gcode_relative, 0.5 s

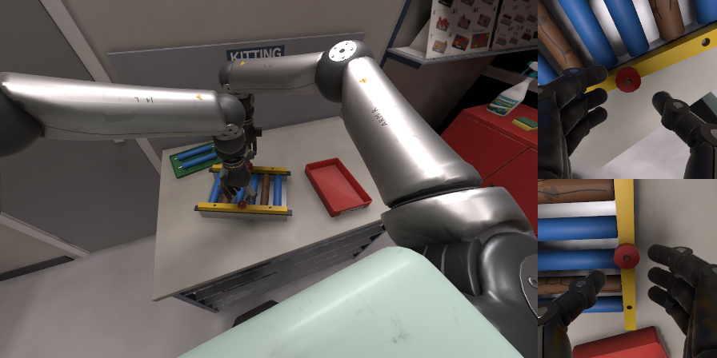R 658 -173 994, -1 0 -100, 91 -42 -1, 39, tips 0 -29 145, 23 27 146, 0 27 146, -23 27 146. L 485 -84 994, 0 1 -100, -83 -55 0, 43, tips 0 33 145, 23 -27 146, 0 -27 146, -23 -27 146. Base. Head -23 49. Camera 128 -33 1479, 60 -26 -76, -40 -92 0

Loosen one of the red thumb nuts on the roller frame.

T1 G91 G1 X-0.6 Y0.2 Z-11.8 A0.0 B0.0 C0.0 S39.9
T2 G91 G1 X-2.0 Y-0.1 Z-5.7 A0.1 B0.1 C-4.0 S40.1
T2 M100 (thumb) 0.0 6.8 2.6
T2 M100 (index) 0.0 -6.3 1.9
T2 M100 (middle) 0.0 -6.3 1.9
T2 M100 (ring) 0.0 -6.3 1.9
